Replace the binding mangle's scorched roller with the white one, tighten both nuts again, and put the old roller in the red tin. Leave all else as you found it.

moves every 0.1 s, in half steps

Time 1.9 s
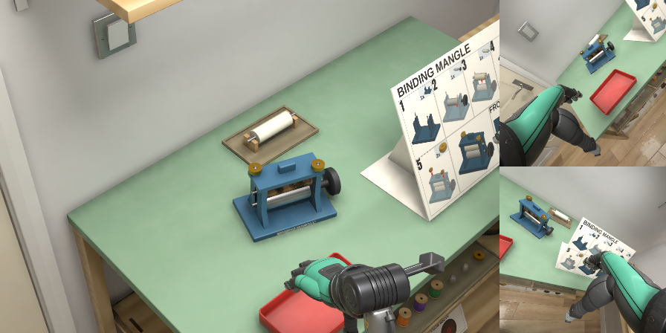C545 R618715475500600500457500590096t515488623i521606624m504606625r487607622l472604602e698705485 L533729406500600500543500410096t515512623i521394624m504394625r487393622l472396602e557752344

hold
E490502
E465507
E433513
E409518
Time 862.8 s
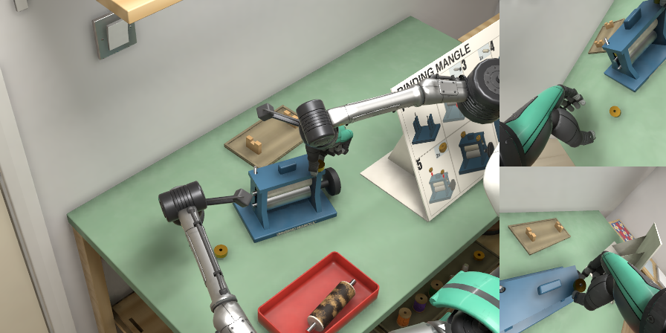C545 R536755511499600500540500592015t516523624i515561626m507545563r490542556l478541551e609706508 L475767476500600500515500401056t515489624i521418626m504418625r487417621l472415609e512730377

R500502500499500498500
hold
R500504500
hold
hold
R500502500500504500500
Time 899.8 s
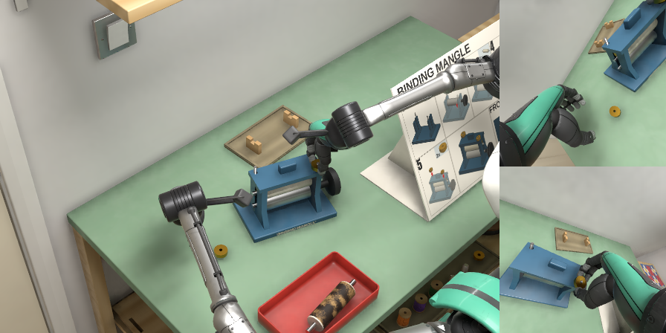C545 R536754510499600501481499598017t513531623i523564624m505562623r490543556l478542551e621699517 L475767476500600500515500401056t515489624i521418626m504418625r487417621l472415609e512731377

hold
R497498502500504500500
R497498502501506502500t514535482i497482493
hold
R497498502500506500500
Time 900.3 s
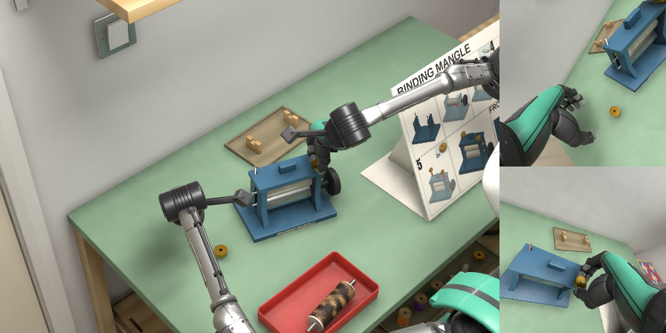C545 R536754510499600501484499599017t514531623i523564624m505562623r490543556l478542551e620700516 L475767476500600500515500401056t515489624i521418626m504418625r487417621l472415609e512731377

hold
R497498502498506501500
hold
R497498502500506500500
hold
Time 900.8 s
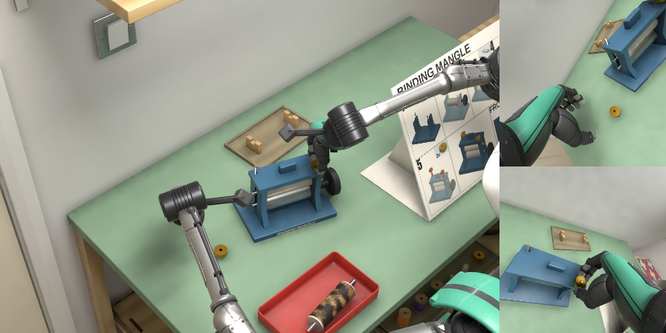C545 R536754510499600501487499599017t514531623i523564624m505562623r490543556l478542551e619700516 L475767476500600500515500401056t515489624i521418626m504418625r487417621l472415609e512731377

R497498502501506502500
hold
R497498502500506500500
R497498502500506500500
hold
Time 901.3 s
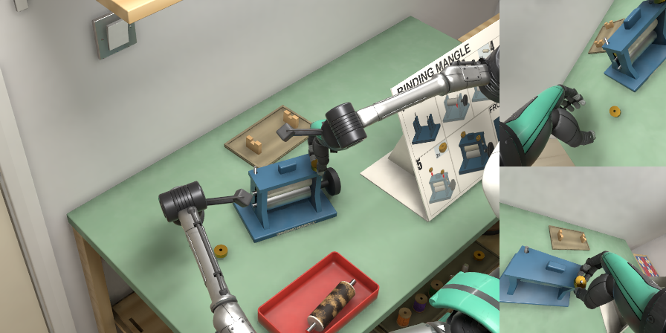C545 R536754510499600501491499600017t514531623i523564624m505562623r490543556l478542551e618700515 L475767476500600500515500401056t515489624i521418626m504418625r487417621l472415609e512731377

R497498502500506500500
hold
R497498502499506503500
R497498502499506503500
R497498502500508500500
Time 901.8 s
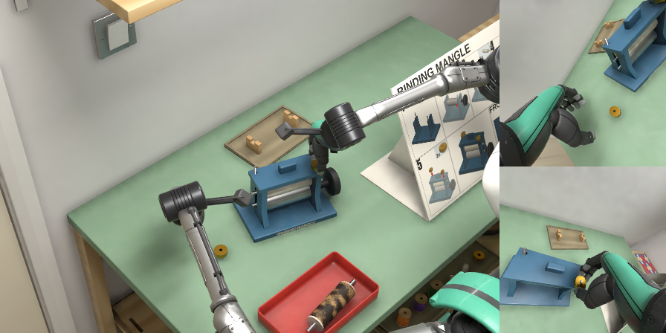C545 R536754510499600500494499600017t514531623i523564624m505562623r490543556l478542551e618700515 L475767476500600500515500401056t515489624i521418626m504418625r487417621l472415609e512731377

R497500502500510500500
hold
hold
R498498501500508500500
R498498501500512500500t515536482
